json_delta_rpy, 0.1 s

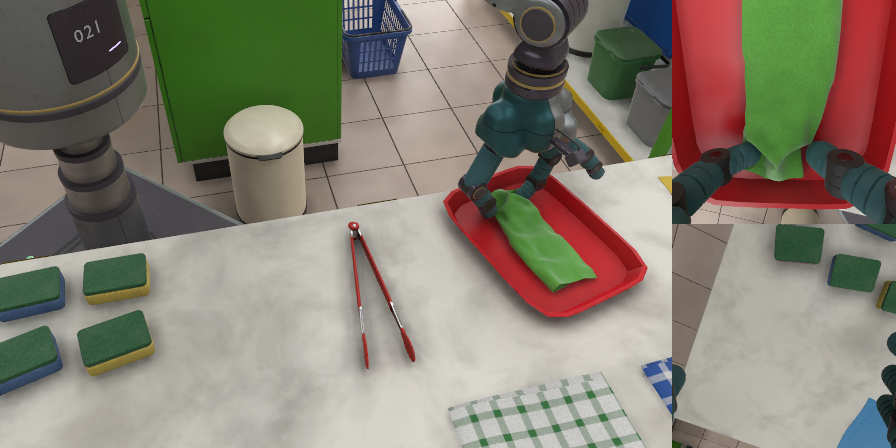R 522 -663 277, 0 0 -100, 34 94 0, 202, tips 0 -119 232, 37 116 235, 0 116 235, -37 116 235. L 934 170 31, 2 2 -100, -50 -86 -3, 46, tips 0 38 230, 37 -164 206, 0 -36 233, -37 -164 206. Camera 1102 -658 797, -37 58 -72, 85 53 0

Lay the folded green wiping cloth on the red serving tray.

{"left": {"grip": 0.09, "thumb": {"thumb_x": 0.0, "thumb_y": -11.2, "thumb_z": -2.9}, "index": {"index_x": 0.0, "index_y": 3.0, "index_z": 2.0}, "middle": {"middle_x": 0.0, "middle_y": 14.9, "middle_z": -4.1}, "ring": {"ring_x": 0.0, "ring_y": 6.1, "ring_z": 4.1}}}
